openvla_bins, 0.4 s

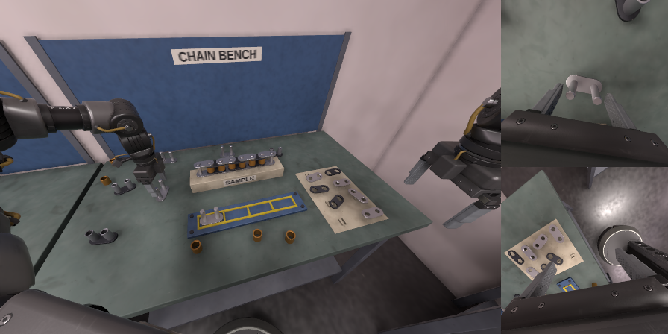R 406 73 378, 0 75 66, -3 66 -75, 110. L -357 72 653, 0 76 65, -3 -65 76, 78. Base. Camera 534, 0 -75 -66

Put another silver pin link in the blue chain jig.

128 128 128 128 128 128 255 128 135 133 128 128 128 181 128 128 128
